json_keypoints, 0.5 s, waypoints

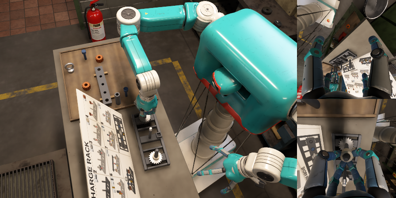R 418 -119 111, 0 0 -100, -51 86 0, 17, tips 0 -24 123, 25 0 122, 0 6 122, -6 0 122. L 351 230 189, 18 -36 -92, 33 90 -28, 126, tips 0 73 123, 73 0 123, 0 -73 123, -73 0 123. Camera 699 290 1005, -31 -43 -85, -85 53 3
{"right": {"points": [417.4, -119.2, 231.0, 427.1, -134.6, 111.0, 408.3, -102.8, 111.1], "thumb": [0.0, -24.1, 122.8], "index": [25.0, 0.0, 122.0], "middle": [0.0, 6.1, 122.4], "ring": [-5.9, 0.0, 122.2]}, "left": {"points": [328.8, 273.1, 299.3, 375.1, 296.2, 168.7, 326.6, 164.7, 210.0], "thumb": [0.0, 72.7, 123.1], "index": [72.8, 0.0, 123.1], "middle": [0.0, -72.8, 123.1], "ring": [-72.8, 0.0, 123.1]}}

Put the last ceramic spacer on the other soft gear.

{"right": {"points": [418.3, -119.4, 218.6, 424.2, -128.4, 98.5, 412.9, -109.3, 98.6], "thumb": [0.0, -12.3, 117.6], "index": [7.3, 2.0, 114.2], "middle": [0.0, -11.7, 110.6], "ring": [11.1, 0.0, 111.2]}, "left": {"points": [328.7, 273.2, 299.3, 375.1, 296.2, 168.7, 326.5, 164.8, 210.0]}}
